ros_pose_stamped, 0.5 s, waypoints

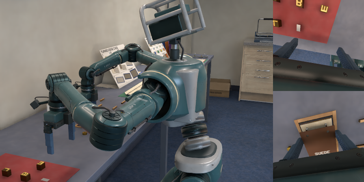R 464 -64 45, -1 0 -100, 0 -100 0, 89. L 311 388 115, 0 0 -100, -2 -100 0, 109. Base. Camera -267 1193 557, 35 -90 -26, -93 -36 0
right_pose: {position: {x: 0.4636, y: -0.0636, z: 0.0453}, orientation: {x: -1.000, y: 0.000, z: 0.003, w: 0.000}}
right_gripper: {position: 0.0889}
left_pose: {position: {x: 0.3110, y: 0.3875, z: 0.1152}, orientation: {x: -1.000, y: 0.011, z: -0.002, w: 0.001}}
left_gripper: {position: 0.1089}
base: {forward: 0.0000, left: 0.0000, turn_left: 0.000}

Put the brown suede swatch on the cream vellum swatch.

right_pose: {position: {x: 0.4740, y: -0.0634, z: 0.0396}, orientation: {x: -1.000, y: 0.000, z: -0.001, w: 0.001}}
right_gripper: {position: 0.0770}
left_pose: {position: {x: 0.3111, y: 0.3876, z: 0.1152}, orientation: {x: -1.000, y: 0.011, z: -0.002, w: 0.001}}
base: {forward: -0.0001, left: -0.0001, turn_left: 0.000}
